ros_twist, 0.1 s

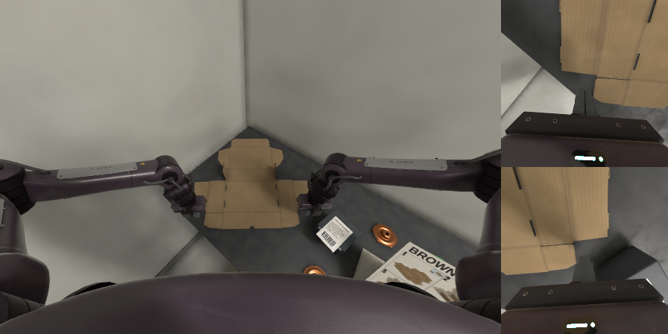R 394 -231 54, 0 0 -100, 1 -100 0, 0. L 388 220 51, 1 0 -100, 1 -100 0, 0. Base. Head 0 53. Camera 131 0 712, 60 0 -80, 0 -100 0

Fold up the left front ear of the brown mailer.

right_twist: {linear: {x: 0.013, y: 0.010, z: -0.075}, angular: {x: 0.00, y: 0.00, z: 0.00}}
right_gripper: {position: 0.000}
left_twist: {linear: {x: -0.005, y: -0.011, z: -0.076}, angular: {x: 0.00, y: 0.00, z: 0.00}}
left_gripper: {position: 0.005}
cmd_vel: {linear: {x: 0.000, y: 0.000}, angular: {z: 0.00}}
head: {pan: 0.00, tilt: 0.00}
